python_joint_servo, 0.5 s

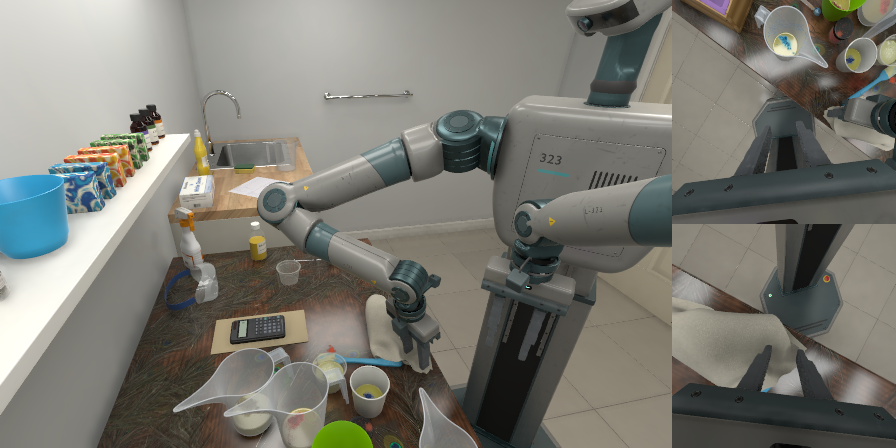R joints 58 54 -108 140 57 -74 -64, 245 -217 820, -22 9 -97, 42 91 -1, 46. L joints 109 -3 -114 137 85 -59 137, 292 -38 1004, 0 0 -100, 0 -100 0, 46. Torso joints 796. Camera 862 -38 1508, -73 -50 -46, -56 83 0
right.servo_j([1.017, 0.939, -1.881, 2.452, 0.987, -1.285, -1.112])
right.gripper.move(0.046)
left.servo_j([1.906, -0.060, -1.989, 2.383, 1.489, -1.030, 2.393])
left.gripper.move(0.046)
torso.move(0.796)

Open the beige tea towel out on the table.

right.servo_j([1.008, 0.969, -1.889, 2.444, 0.979, -1.253, -1.147])
right.gripper.move(0.031)
left.servo_j([1.909, -0.059, -1.987, 2.382, 1.493, -1.030, 2.390])
